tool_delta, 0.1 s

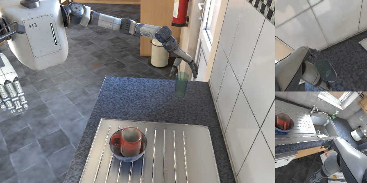R -370 416 521, 0 100 0, 63 0 -77, 96, tips 15 -12 123, 21 106 124, 4 106 125, -13 107 122, -28 104 102. L 220 581 892, -1 98 -21, -100 0 2, 96, tips 15 12 123, 21 -106 124, 4 -106 125, -12 -107 122, -28 -103 103. Camera 706, 0 60 80, 100 0 0

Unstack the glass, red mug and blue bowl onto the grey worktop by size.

R500500500 L505501481t500500500i500500500m500500500r500500500l500499499
